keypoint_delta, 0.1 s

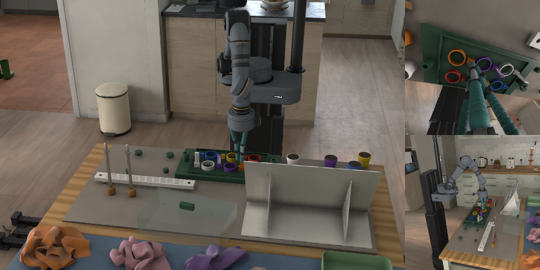R 126 1052 1726, 0 100 0, -65 0 -76, 6. Base. Camera 1141, -1 48 88, 100 2 0

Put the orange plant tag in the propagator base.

R500505500503500503497500497
